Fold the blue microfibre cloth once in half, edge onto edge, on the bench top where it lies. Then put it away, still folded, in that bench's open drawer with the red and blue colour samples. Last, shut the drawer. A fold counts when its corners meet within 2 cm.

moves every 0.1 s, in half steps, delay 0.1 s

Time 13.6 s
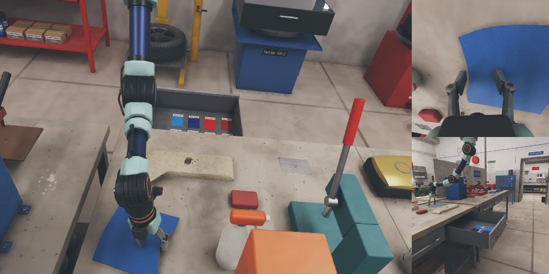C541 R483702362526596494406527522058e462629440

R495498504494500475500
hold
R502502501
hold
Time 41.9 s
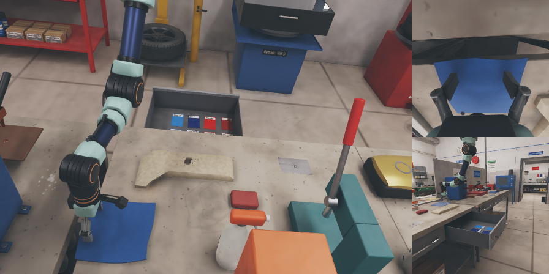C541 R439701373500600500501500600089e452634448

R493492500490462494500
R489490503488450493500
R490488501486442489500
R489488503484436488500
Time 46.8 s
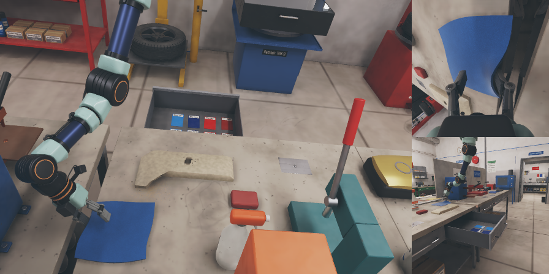C541 R441698375550587500413550501047e440630444

R499502502500500504460
R500502500500500504500
hold
hold
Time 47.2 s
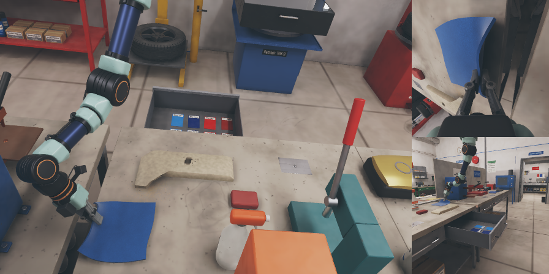C541 R441698375547588499412547501004e441630445

hold
hold
R497484501500500516500
R493468500502500532500
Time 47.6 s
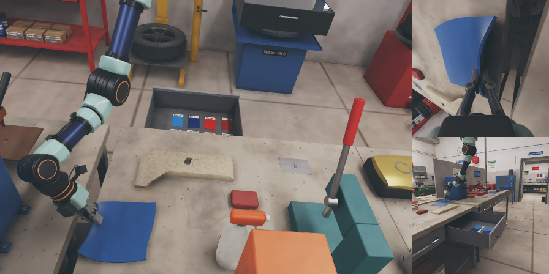C541 R440698375545589499411545501004e442631446

R481464500503500537500
R462464501502500539500
R445470502501500538500
R434476500501500538500
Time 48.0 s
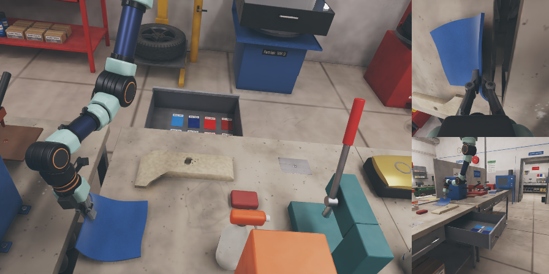C541 R434690375519598499402519501004e446634449

R432482501501500540500
R439486501501500540500
R455492501503500534500
R469494500502500527500
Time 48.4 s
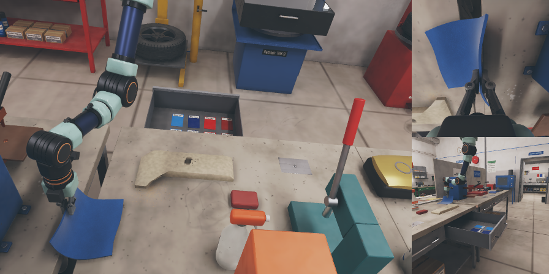C541 R421686375492600500400492501004e447634448

R486498501500498516500
R493500500
hold
hold
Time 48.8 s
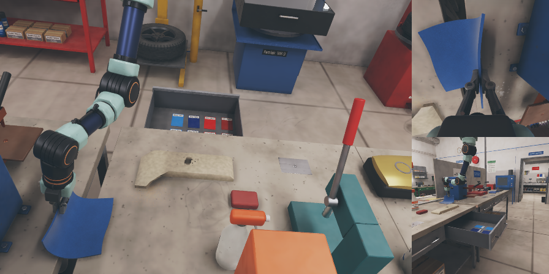C541 R418686375483598500402483501004e448634449

hold
hold
hold
hold
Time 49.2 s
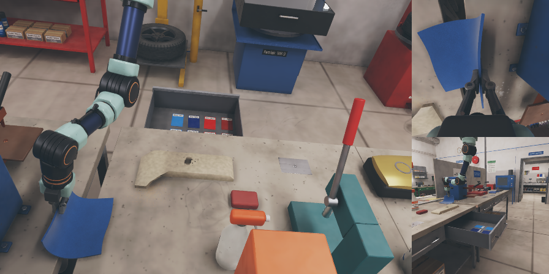C541 R418686375483599500401483501004e448634449

R515482502501500498500
R533464503
R549464504501500503500
R559472503500500507500
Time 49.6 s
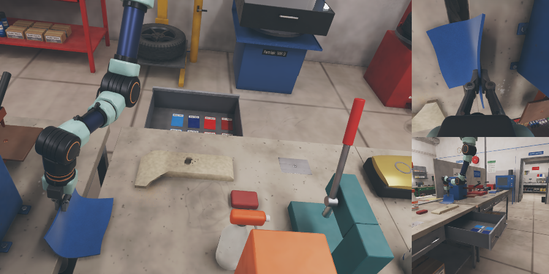C541 R422681376483599500401483501004e450635450

R565484504501500514500
R564502506502500520500
R558520504501500526500
R543532502501500529500
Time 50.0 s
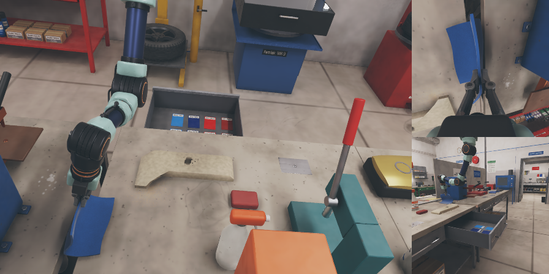C541 R436679377471596500404471501004e458637452

R527528502501500522500
R513518501499500513500
R503508499
hold
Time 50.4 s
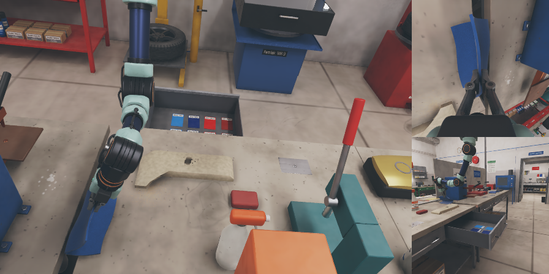C541 R441684377458591500409458501004e461637453

hold
hold
hold
hold
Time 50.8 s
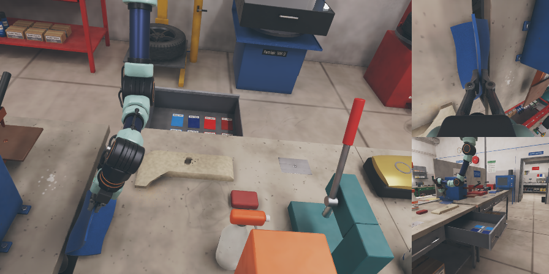C541 R441684377458591500409458501004e461637453

hold
hold
hold
hold
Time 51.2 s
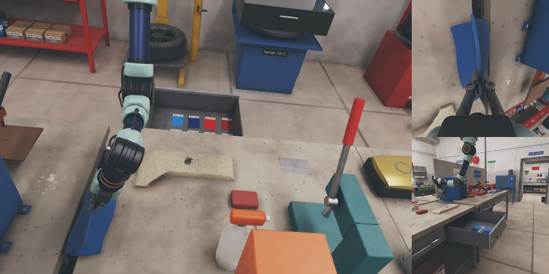C541 R441684377458591500409458501004e461637453

hold
R505516503501500514500
R512532507501500529500
R515544509501500533500
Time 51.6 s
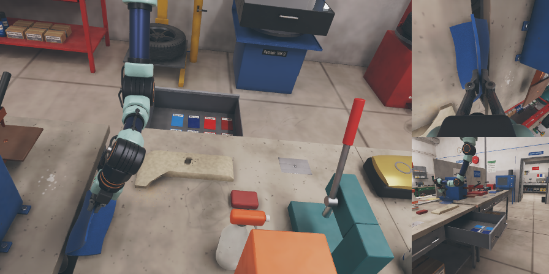C541 R442687378452588501412452501004e463637453

R512546507499500532500
R506542506500498528500
R504536505500498523500
R502524504500500516500
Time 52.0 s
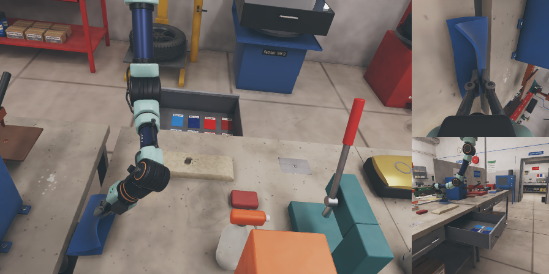C541 R444696379433574501426433501004e468635451

R502512501500500507500
hold
hold
hold
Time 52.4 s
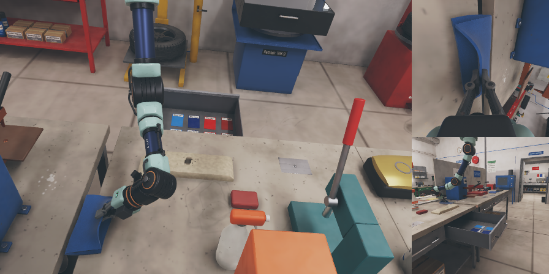C541 R444698379429571501429429501004e468635450

hold
R500500500499500502500
hold
hold
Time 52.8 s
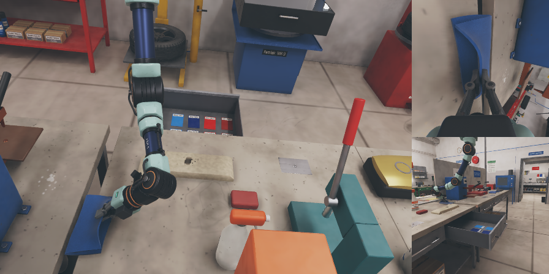C541 R444698379429570501430429501004e468635450

hold
hold
R501500503500500500526
R501498505
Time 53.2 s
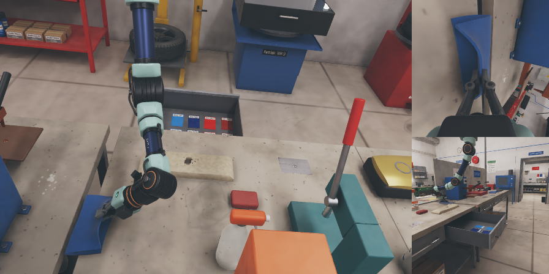C541 R444698379429570501430429501004e468635450

R511490504
R522480502499500497500
R532468498499500486500
R531460500500500472500
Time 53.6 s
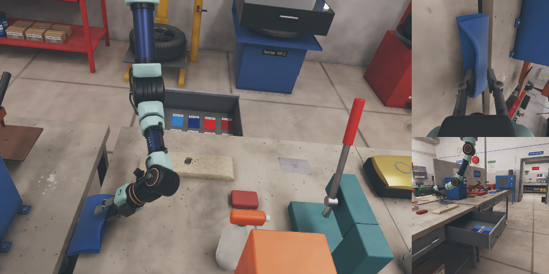C541 R448695380431572500428431501030e469636453

R507464497500502453500
R475474499500502437500
R453484497500500430500
R448496497499500432500
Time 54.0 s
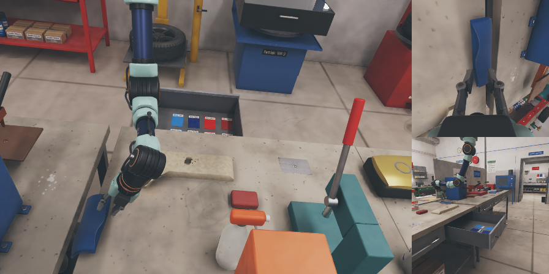C541 R447688380463593501407463501030e460638456

R450500498497500442500
R456504499497500454500
R472506500500500469500
R484502500500502484500
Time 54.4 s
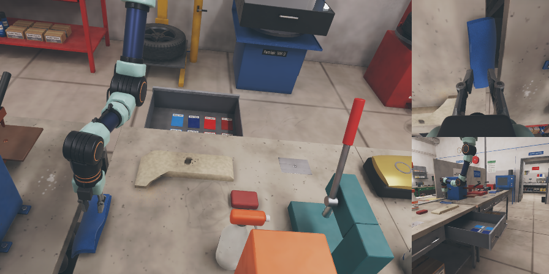C541 R438688379499600500400499501030e452637454

R494500499
hold
hold
hold
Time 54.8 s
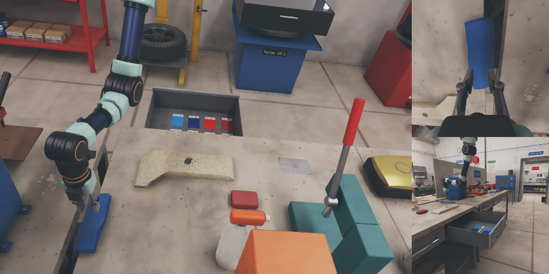C541 R436689379507600500400507502030e450636453

hold
hold
hold
hold
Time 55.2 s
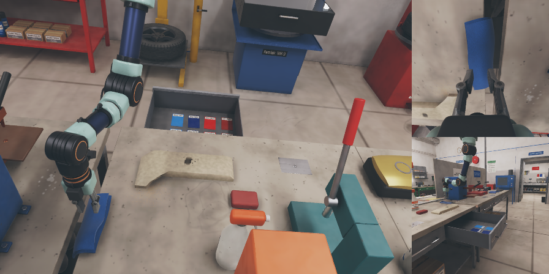C541 R436689379506600500400506502030e450637453

hold
hold
hold
hold
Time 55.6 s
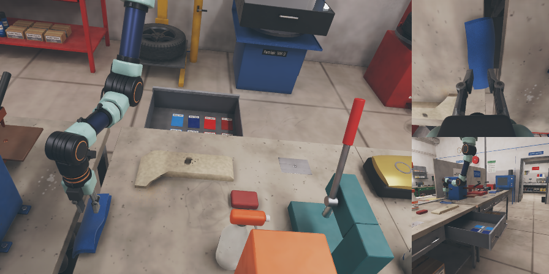C541 R436689379506600500400506502030e450637453

R483524501500500504540
R467546501501500510540
R464548502500498512540
R472536500497500512540
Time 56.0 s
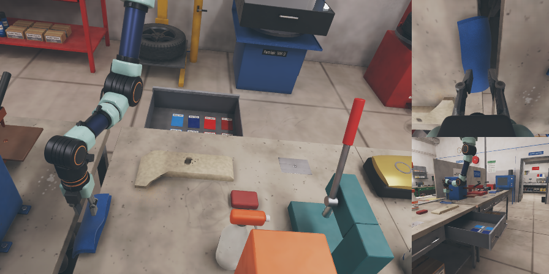C541 R431695379502600501400502501042e449636453

R480534502499500509532
R492532502500500504500
R496524500
R500520500
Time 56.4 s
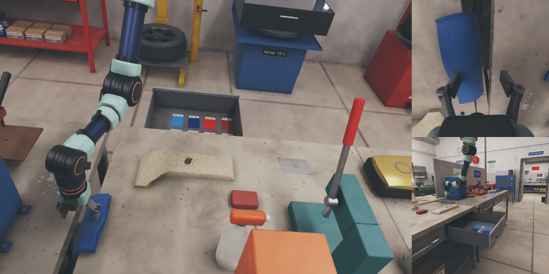C541 R428702379497600500400497501080e449636453

R501510498499500502500
hold
R506500501
R513502501
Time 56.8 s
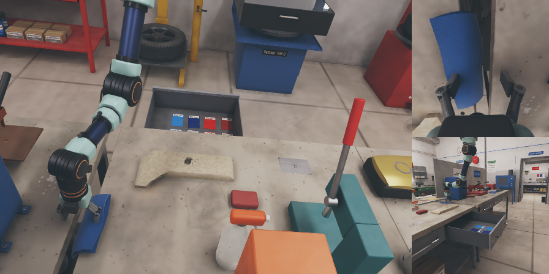C541 R428704379497600500400497501080e449636453

R518502501
R516502500
R510502499
R505502499
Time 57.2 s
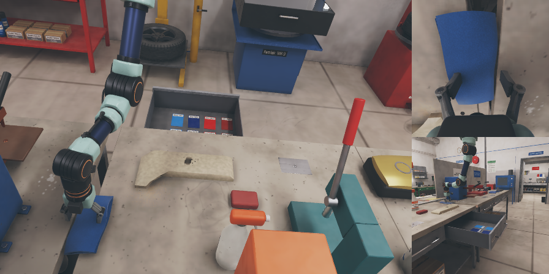C541 R431704379496600500400496501079e450637453

hold
hold
hold
R509500501
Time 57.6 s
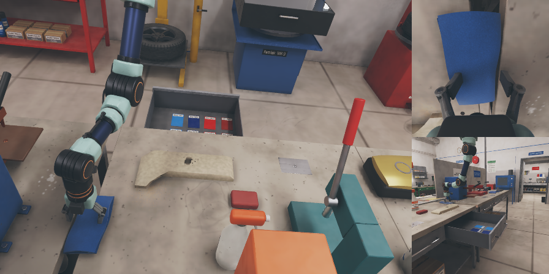C541 R432704379497600500400497501079e450637453

R518500501
R523502500
R524502498
R519500500
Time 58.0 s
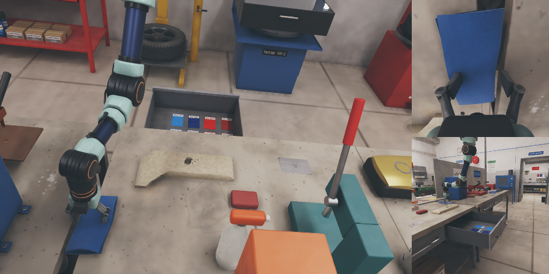C541 R435704379496600500400496501079e452637454

R512502500
R504502500
hold
hold
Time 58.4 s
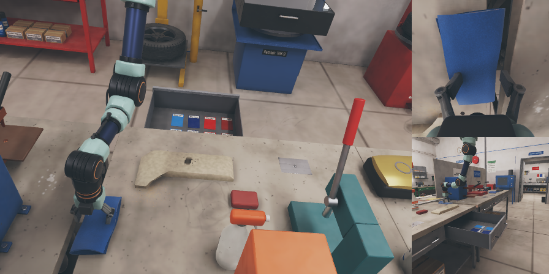C541 R438704379496600500400496501079e453637454

hold
hold
R499492497500500493500
R498486496499500486500
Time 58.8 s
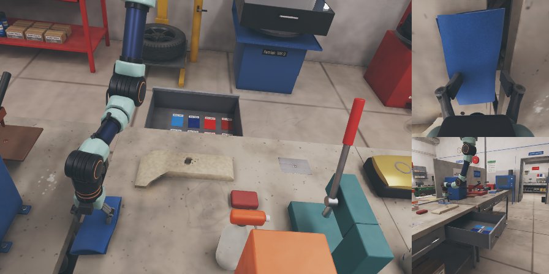C541 R438704379499600500400499501079e452637454

R495492492500500477500
R498504492501500468500
R500510493498500464500
R503510495498500464500
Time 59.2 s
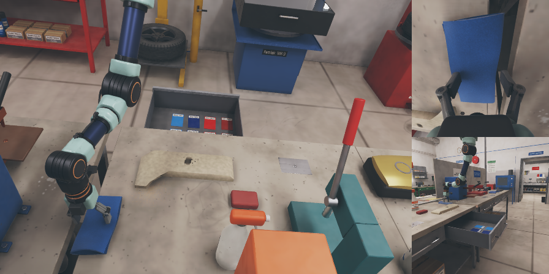C541 R437704378521598500402521501080e447635450

R504512498500500465500
R507512497500500469500
R507508500499500483500
R506506501
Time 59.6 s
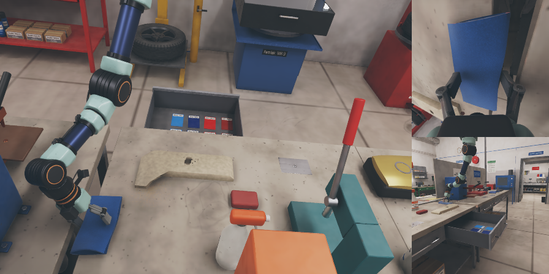C541 R438706377540592500408540501080e441631446

hold
hold
hold
R509502501
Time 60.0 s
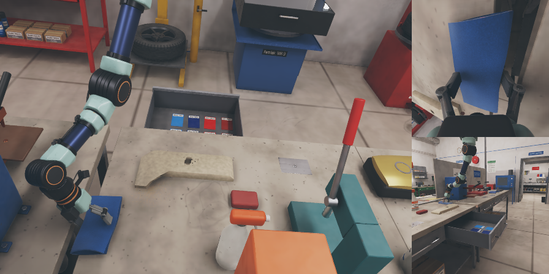C541 R439707377540591500409540501080e442631446

R514502499
R512496500
R505484499
R503480499
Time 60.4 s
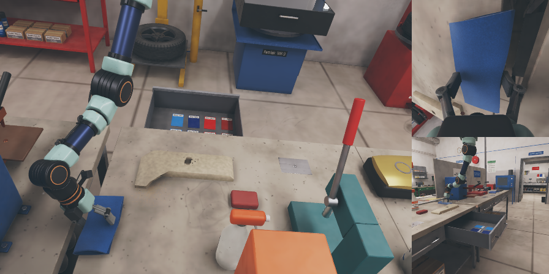C541 R441705377540592500408540501080e443632447

R503478499
R506478501500500493500
R512478500501500487500
R513478498500500484500
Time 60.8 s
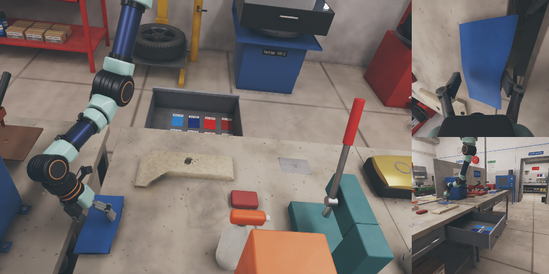C541 R443700377544590500410544501080e443633448

R514478499499500483500
R513480501500500481500
R510484499500500484500
R505488499499500490500
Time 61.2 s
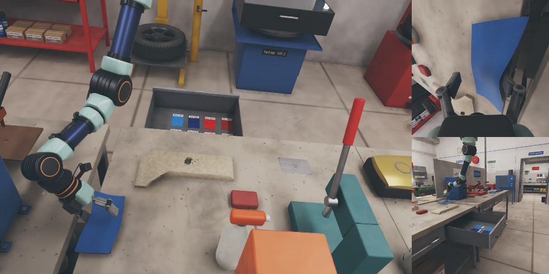C541 R445696377555583499417555501080e441632447

R504496500500500496500
hold
hold
hold
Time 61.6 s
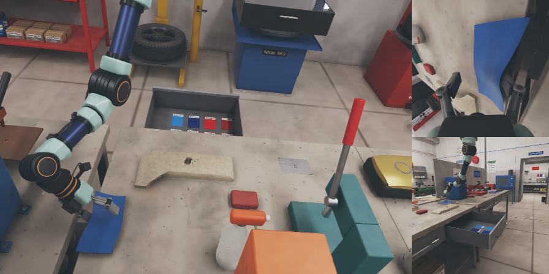C541 R446696377557582499418557501080e441632447

R493498500500500500460
R486498501500500500460
R484502500500500500460
R488504500500500500460
R490506501500500500460
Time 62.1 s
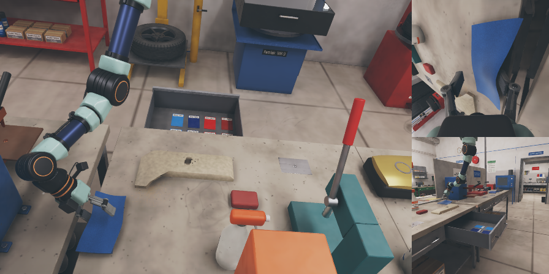C541 R443696377557582499418557501057e440631446

R493506500500500500460
R497504501500500500464
hold
R500500500
